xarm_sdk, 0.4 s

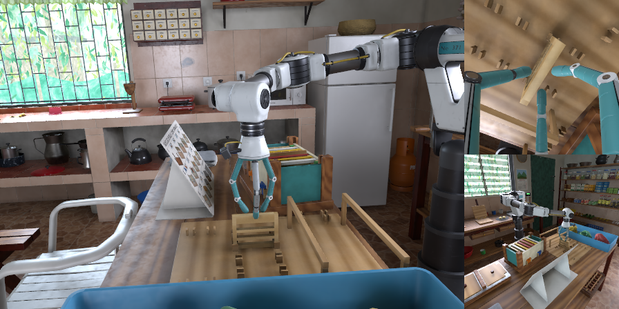R 658 -80 118, 0 0 -100, -34 -94 0, 35, tips 0 -24 200, 21 12 200, -21 12 200. Base. Camera 1018 672 496, -36 -90 -26, -92 38 -4
arm.set_servo_cartesian([658.3, -79.8, 117.7, 180.0, 0.0, -19.9])
arm.set_gripper_position(171)
arm.move_thumb(0.0, -24.0, 199.5)
arm.move_index(20.8, 11.9, 199.7)
arm.move_middle(-20.9, 12.2, 200.1)
base.move(0.0, 0.0, 0.0)

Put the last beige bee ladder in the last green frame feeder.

arm.set_servo_cartesian([658.9, -78.9, 104.8, 180.0, 0.0, -19.9])
arm.move_index(20.8, 12.0, 199.7)
arm.move_middle(-21.0, 12.3, 200.0)
base.move(0.0, 0.2, 0.0)
